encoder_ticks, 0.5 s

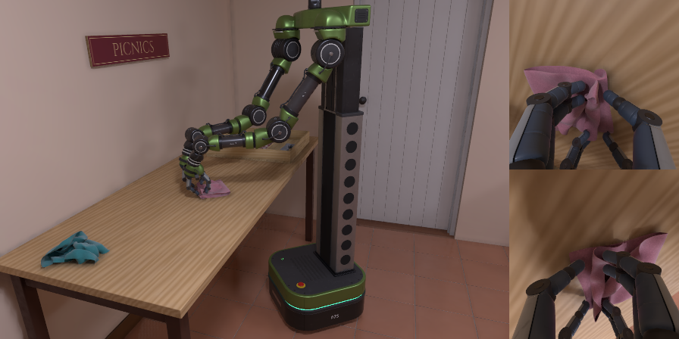R joints -14 28 60 2 -60 -169, 630 -59 31, -24 10 -96, -97 -9 23, 25, tips 0 -22 145, 12 20 146, -12 20 146. L joints -15 28 60 2 -61 -168, 626 52 32, -25 -10 -96, 97 -10 -24, 25, tips 0 22 145, 12 -21 146, -12 -20 146. Torso joints 708. Base. Camera 878 1699 726, -28 -90 -34, -95 31 -3
1889,2364,2731,2069,1360,127,25,0,-22,145,12,20,146,-12,20,146,1881,2362,2735,2068,1355,134,25,0,22,145,12,-21,146,-12,-20,146,708,0,0,2048

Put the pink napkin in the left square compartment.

1890,2359,2739,2053,1408,133,27,0,-22,145,12,21,147,-12,22,146,1881,2350,2754,2048,1404,143,27,0,23,145,12,-21,146,-12,-21,146,708,0,0,2048
